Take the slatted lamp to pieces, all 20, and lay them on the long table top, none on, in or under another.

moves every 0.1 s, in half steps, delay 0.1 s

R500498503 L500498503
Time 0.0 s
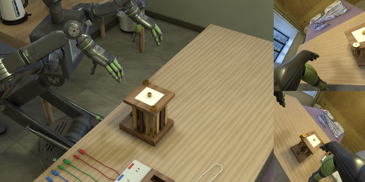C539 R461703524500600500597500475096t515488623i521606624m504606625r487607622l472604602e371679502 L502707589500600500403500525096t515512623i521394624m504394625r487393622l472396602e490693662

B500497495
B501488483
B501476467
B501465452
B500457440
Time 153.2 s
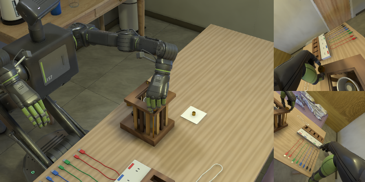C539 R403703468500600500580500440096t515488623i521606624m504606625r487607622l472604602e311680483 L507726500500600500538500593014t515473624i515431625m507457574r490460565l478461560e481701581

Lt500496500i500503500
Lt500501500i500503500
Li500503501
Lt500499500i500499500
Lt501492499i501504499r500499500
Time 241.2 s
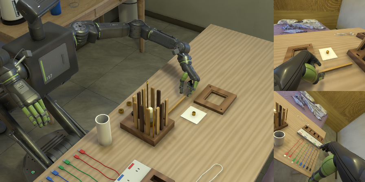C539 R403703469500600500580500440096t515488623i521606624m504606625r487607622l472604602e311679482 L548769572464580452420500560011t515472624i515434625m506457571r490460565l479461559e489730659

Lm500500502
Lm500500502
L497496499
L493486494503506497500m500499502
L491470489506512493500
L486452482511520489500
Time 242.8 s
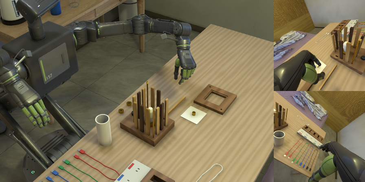C539 R403703468500600500580500440096t515488623i521606624m504606625r487607622l472604602e310679482 L536739559476596487462503592012t515472624i515434625m507456574r490460566l479461559e496716644

L466458471502530480500
L466458471504530479500
L469456472504530479500
L469456472502530480500
L469456472502528480500e501470471
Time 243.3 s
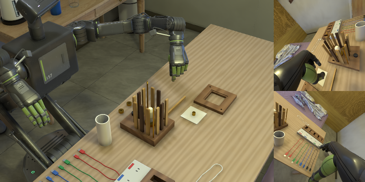C539 R403703468500600500580500440096t515488623i521606624m504606625r487607622l472604602e310679482 L529728551493600495489504599012t515472624i515434625m507456574r490460566l479461559e497711636

L467456472505528481500
L467460472503530481500
L470470475501530480500
L474480478496528480500
L475494482494530481500
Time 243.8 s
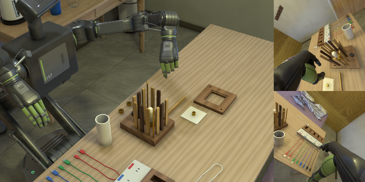C539 R403703468500600500580500440096t515488623i521606624m504606625r487607622l472604602e310679482 L521717543511599497517501598012t515472624i515434625m507456574r490460566l479461559e497704628

L478502483492530481500
L480504482491530482500
L480504482491530482500
L480506482490530480500
L479508485491528482500
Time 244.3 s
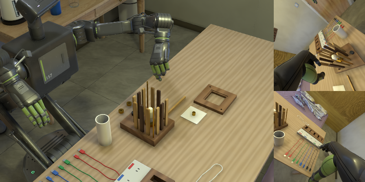C539 R403703468500600500580500440096t515488623i521606624m504606625r487607622l472604602e310679482 L516717537527595485544502590012t515472624i515434625m507456574r490460566l479461559e497707627

L482518488493524483500e500512506
L487532490495520487500
L492540497495512493500
L498540501
L502526504500500500500
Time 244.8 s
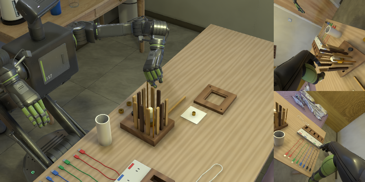C539 R403703468500600500580500440096t515488623i521606624m504606625r487607622l472604602e311679482 L512724533535590473562500579012t515472624i515434625m507456574r490460566l479461559e497712629

hold
hold
L498498501
L498500501i500501500
L499508503
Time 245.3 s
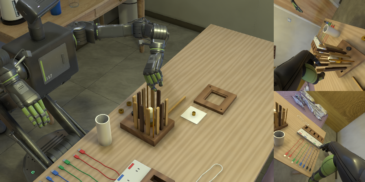C539 R403703468500600500580500440096t515488623i521606624m504606625r487607622l472604602e311679482 L512728533535590473562500579012t515472624i515434626m507456574r490460566l479461559e498713629

L501518502
L501522502
L499522503i500501500
L499516503t500495499i500506499m500500499r500500499
L499510503t499500500i500501500m499500500r501500500
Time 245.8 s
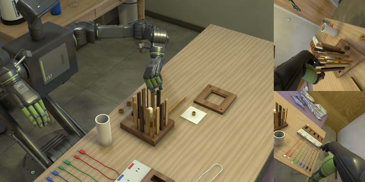C539 R403703468500600500580500440096t515488623i521606624m504606625r487607622l472604602e311679482 L512733533535590473562500579011t515472624i516435626m507456574r490460566l479461559e498716630

L501506502t500494499i500506498m500500499r500500499l500500499
Lt500501501i500498501m500500501r500500501l500500501
Ll500500501
Lt500498501i500502501
Lt500495500i500506500
Lt500494500i501507500l500500499
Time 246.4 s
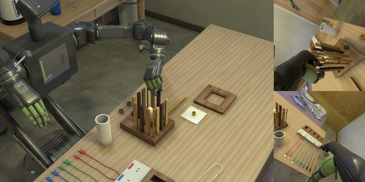C539 R403703468500600500580500440096t515488623i521606624m504606625r487607622l472604602e311679482 L512734533535590473562500579008t515470625i516437626m506456575r490460566l479461560e497717631

Lt500494500i501506500m500500499
Lt500495500i501506500
Lt500499499
L499498503t500493497i501509496m500500499r500500499
Lt501486495i502515494m500500497r500500497l501500497
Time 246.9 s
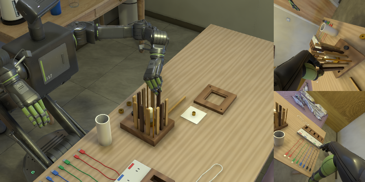C539 R403703468500600500580500440096t515488623i521606624m504606625r487607622l472604602e311679482 L512734533535590473562500579000t515464625i516444627m506456574r490460567l478461559e497717631

Lt502481493i503516492
Lm500500497r500500497
Li503516493m500500497r500500497l501500498
Li503517493m500500497r500500497l500500498
Lm500500497r500500497l500500498
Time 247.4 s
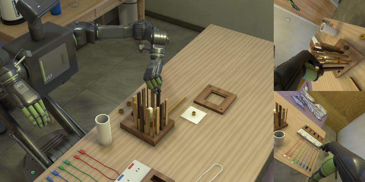C539 R403703468500600500580500440096t515488623i521606624m504606625r487607622l472604602e311679482 L512734533535590473562500579000t515463624i517445625m506456570r490460563l479461556e497717631

Lm500500497r500500497l500500498
hold
Li498518492m500500497r500499497l500499498
L499500503
hold
Lt500483494m500499498r500499499l500499499
hold
